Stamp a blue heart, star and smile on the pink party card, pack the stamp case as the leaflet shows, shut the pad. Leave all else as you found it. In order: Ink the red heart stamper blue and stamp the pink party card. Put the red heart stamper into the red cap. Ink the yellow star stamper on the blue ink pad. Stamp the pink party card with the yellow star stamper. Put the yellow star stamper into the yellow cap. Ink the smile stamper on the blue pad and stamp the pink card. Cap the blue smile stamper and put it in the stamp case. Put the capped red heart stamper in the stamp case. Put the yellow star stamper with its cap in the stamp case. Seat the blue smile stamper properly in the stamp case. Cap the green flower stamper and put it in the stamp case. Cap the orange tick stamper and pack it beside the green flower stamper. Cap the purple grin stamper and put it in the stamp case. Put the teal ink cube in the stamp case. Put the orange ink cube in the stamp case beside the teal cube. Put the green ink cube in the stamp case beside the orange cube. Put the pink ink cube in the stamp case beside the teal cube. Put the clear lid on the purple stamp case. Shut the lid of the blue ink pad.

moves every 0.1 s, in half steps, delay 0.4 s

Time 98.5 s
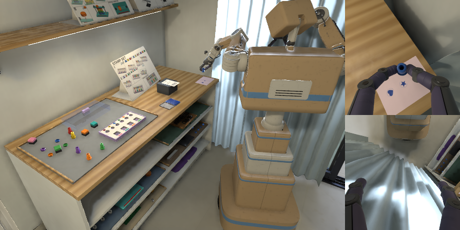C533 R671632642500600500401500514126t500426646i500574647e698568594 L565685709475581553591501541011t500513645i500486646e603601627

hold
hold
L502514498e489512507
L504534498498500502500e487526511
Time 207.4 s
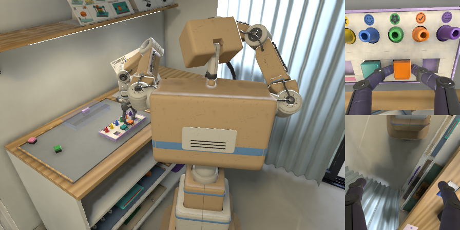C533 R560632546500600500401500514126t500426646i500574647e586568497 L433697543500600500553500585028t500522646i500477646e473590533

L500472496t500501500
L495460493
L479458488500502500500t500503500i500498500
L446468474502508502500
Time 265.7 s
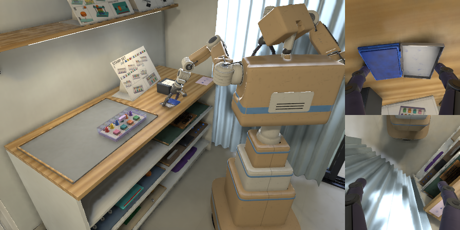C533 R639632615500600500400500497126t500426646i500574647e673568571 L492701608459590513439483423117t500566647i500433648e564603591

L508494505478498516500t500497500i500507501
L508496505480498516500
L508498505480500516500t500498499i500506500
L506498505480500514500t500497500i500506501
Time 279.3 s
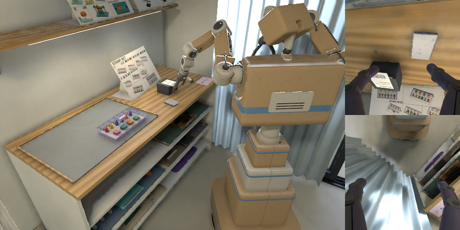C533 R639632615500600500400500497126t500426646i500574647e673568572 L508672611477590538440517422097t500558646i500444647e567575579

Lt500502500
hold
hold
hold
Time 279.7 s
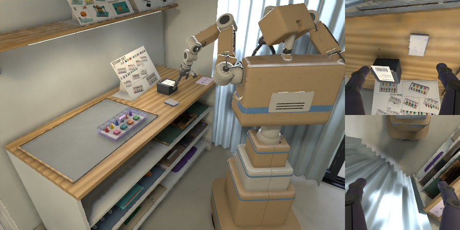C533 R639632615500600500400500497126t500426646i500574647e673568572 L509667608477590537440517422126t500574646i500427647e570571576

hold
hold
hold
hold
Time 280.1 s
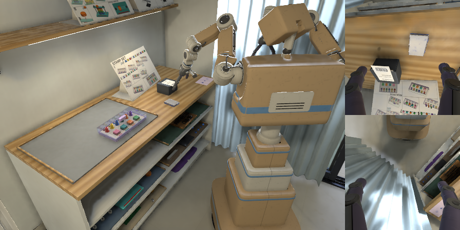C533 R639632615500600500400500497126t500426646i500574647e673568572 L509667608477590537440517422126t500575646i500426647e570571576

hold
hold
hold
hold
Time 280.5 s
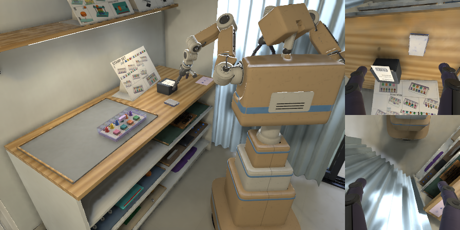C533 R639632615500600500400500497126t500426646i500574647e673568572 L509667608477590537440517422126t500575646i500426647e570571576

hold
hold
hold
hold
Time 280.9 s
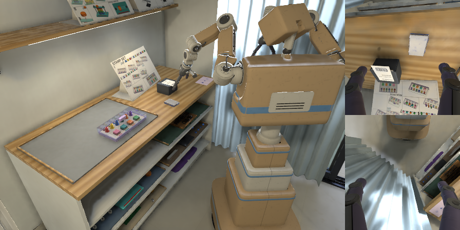C533 R639632615500600500400500497126t500426646i500574647e673568572 L509667608477590537440517422126t500575646i500426647e570571576

done
